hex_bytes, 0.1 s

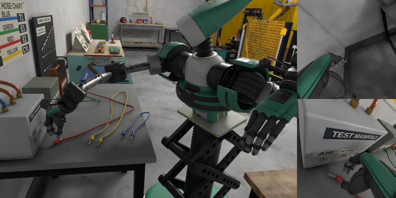R -346 475 756, -5 100 -8, -80 1 60, 19, tips 15 31 123, 24 65 125, 6 64 124, -10 40 65, -21 39 59. L 298 288 477, 0 100 0, 85 0 53, 96, tips 15 12 123, 21 -106 124, 4 -106 125, -13 -107 122, -28 -104 102. Base. Camera 520, 2 38 93, 100 -5 0

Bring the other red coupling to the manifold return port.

8048028187EE7F37C5BA9800800800800800800800800800800800800800800800800800800800800800000800800800800800800800800800800800800800800800800800800
